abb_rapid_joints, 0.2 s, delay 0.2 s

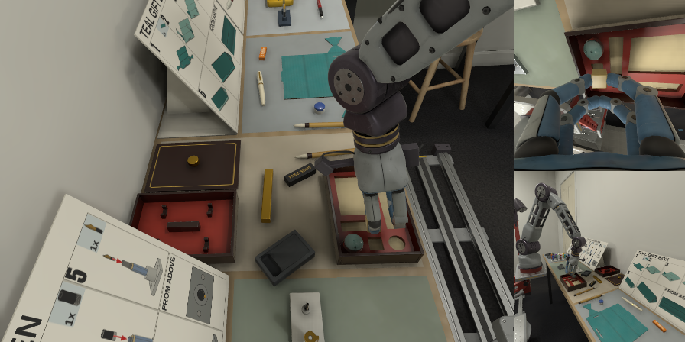R joints 50 25 123 1 52 43, 534 -274 69, -21 27 -94, -10 -96 -26, 15, tips 18 -15 145, 18 16 146, -18 4 141, -18 -5 142. Torso joints 355. Base. Camera 703 7 566, 6 -62 -78, -100 0 -8
MoveAbsJ [50.2,24.8,123.4,1.1,51.9,43.2], vmax, fine, tool0;
g_MoveTo 15.0;
Set_thumb [18.4,-15.1,145.1];
Set_index [18.4,15.9,145.6];
Set_middle [-18.4,4.4,141.4];
Set_ring [-18.4,-5.1,141.6];
Set_torso [355.0];
Set_base [0.0,0.0,0.0];

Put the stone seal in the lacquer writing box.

MoveAbsJ [50.2,26.6,125.5,1.3,49.1,39.4], vmax, fine, tool0;
g_MoveTo 0.6;
Set_thumb [18.4,13.9,129.1];
Set_index [18.4,-26.1,118.6];
Set_middle [-18.4,-24.6,121.4];
Set_ring [-18.4,24.5,121.1];
Set_base [0.0,-0.2,0.0];
